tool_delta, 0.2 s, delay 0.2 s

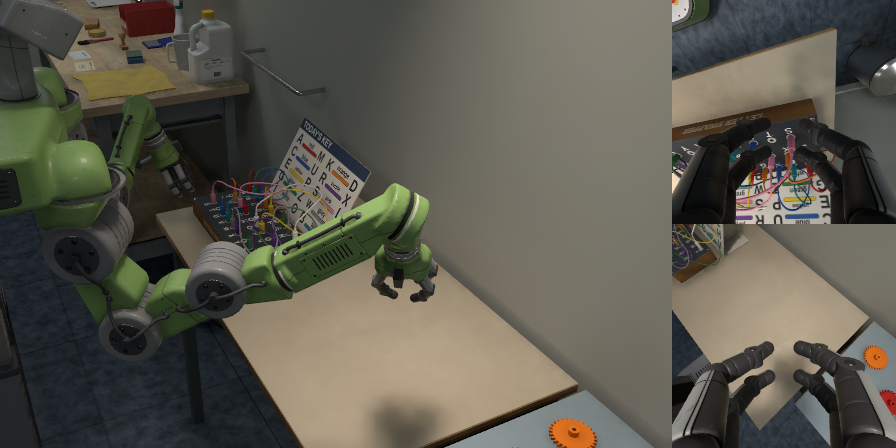R 131 747 1108, 13 85 51, 97 0 -24, 21, tips 19 -18 147, 18 19 147, -18 18 147, -18 -19 147. L -414 938 1873, 39 92 8, -19 0 98, 30, tips 18 23 147, 18 -23 147, -18 -22 146, -18 22 146. Base. Camera 1051, 0 49 87, 100 -1 0

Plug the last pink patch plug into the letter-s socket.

R500500500500500500499t500500500i500500500m500500500r500500500 L547474466503502504501t500501500i500500500m500499500r500501500 B500500500
